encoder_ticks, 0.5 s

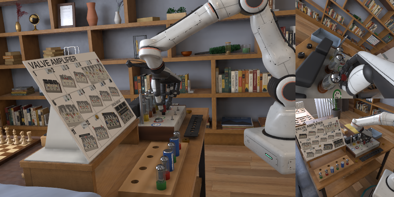R joints 14 15 103 -64 95 95, 499 -247 879, 0 0 -100, -58 -81 0, 16, tips 21 44 176, 34 82 178, 9 82 177, -14 59 81, -30 58 74. Torso joints 377. Base. Camera 699 1028 1178, -10 -98 -20, -99 12 -6
2208,2223,3215,1324,3130,3126,16,21,44,176,34,82,178,9,82,177,-14,59,81,-30,58,74,377,0,0,2048

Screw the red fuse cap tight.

2218,2263,3160,1327,3214,3151,20,20,42,176,34,84,177,9,84,177,-14,60,79,-30,59,72,377,0,0,2048
